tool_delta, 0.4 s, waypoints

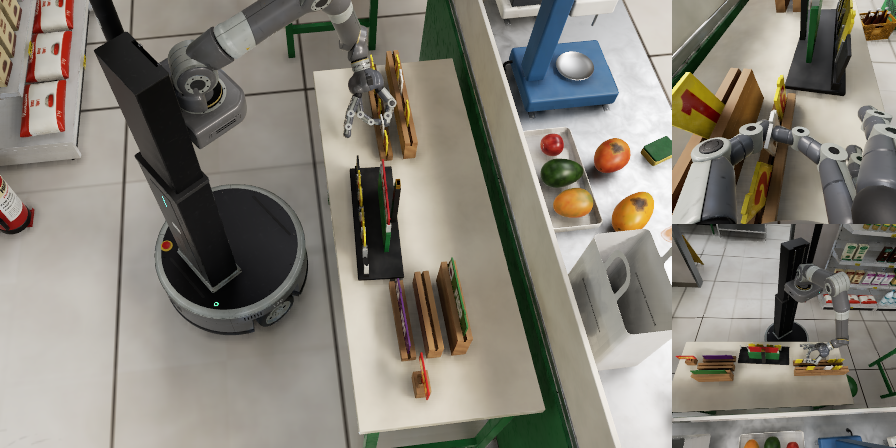R 113 1725 1327, 28 63 -72, -96 14 -26, 0, tips 0 -27 175, 30 103 172, 0 -6 164, -30 103 172. Base. Camera 1798, -1 87 49, 100 1 0

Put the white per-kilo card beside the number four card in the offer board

R523500481499500499500t500521491i500500500m500487492r500500500 B500500500
